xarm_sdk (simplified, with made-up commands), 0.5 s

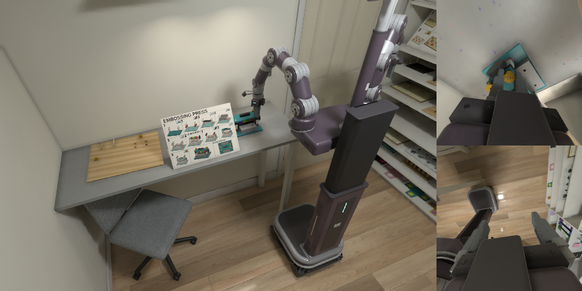R 229 -470 328, 0 0 -100, 0 -100 0, 94. L 468 231 115, 0 0 -100, -67 74 0, 24. Base. Camera -843 915 1094, 73 -22 -65, -34 -94 -5
right.set_servo_cartesian([229.2, -469.8, 328.4, 179.7, 0.0, 0.1])
right.set_gripper_position(848)
left.set_servo_cartesian([468.3, 230.9, 115.2, -180.0, 0.2, -137.7])
left.set_gripper_position(218)
base.move(0.0, 0.0, 0.0)

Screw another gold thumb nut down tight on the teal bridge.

right.set_servo_cartesian([229.6, -469.9, 328.2, 179.7, 0.0, 0.1])
left.set_servo_cartesian([468.5, 231.3, 115.4, -180.1, 0.1, -145.7])
left.set_gripper_position(183)
base.move(0.0, -0.2, 0.0)
